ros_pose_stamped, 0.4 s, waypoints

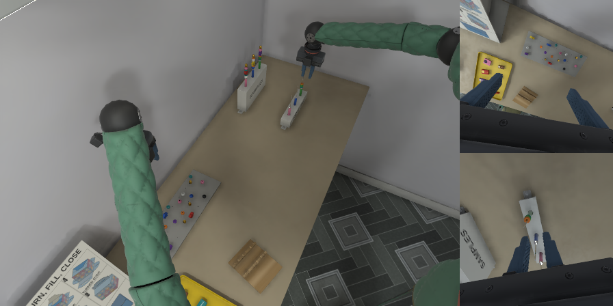R 573 -985 190, 0 -1 -100, -99 15 0, 23. L 889 -150 421, 0 0 -100, 0 -100 0, 110. Base. Camera 501 207 1123, 22 -56 -80, -94 -33 -2
right_pose: {position: {x: 0.5726, y: -0.9850, z: 0.1899}, orientation: {x: 0.652, y: -0.758, z: 0.003, w: 0.001}}
right_gripper: {position: 0.0230}
left_pose: {position: {x: 0.8886, y: -0.1497, z: 0.4209}, orientation: {x: -1.000, y: 0.000, z: 0.001, w: 0.001}}
left_gripper: {position: 0.1100}
base: {forward: 0.0000, left: 0.0000, turn_left: 0.000}

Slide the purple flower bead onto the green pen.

right_pose: {position: {x: 0.5687, y: -0.8223, z: 0.1874}, orientation: {x: 0.652, y: -0.758, z: 0.001, w: 0.000}}
left_pose: {position: {x: 0.8886, y: -0.1497, z: 0.4211}, orientation: {x: -1.000, y: 0.000, z: 0.001, w: 0.001}}
base: {forward: 0.0001, left: 0.0000, turn_left: 0.001}
